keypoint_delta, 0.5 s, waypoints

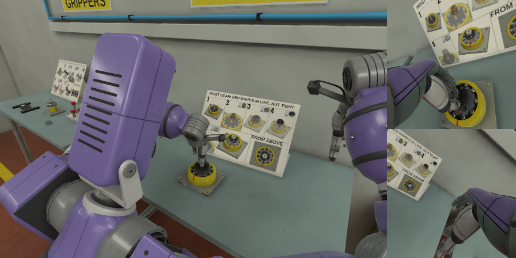R 345 293 460, 0 100 0, 59 0 81, 96, tips 15 -12 123, 21 106 124, 4 106 125, -13 107 122. L 23 508 699, 1 100 -1, -5 -1 -100, 28, tips 15 -25 125, 24 -68 126, 6 -68 126, -10 -40 64. Base. Camera 1463, -1 47 88, 100 2 0

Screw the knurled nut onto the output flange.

R499500500t500500500 L500500500483500528513500475t501481495i499508498m500507496r500500496 B500500500
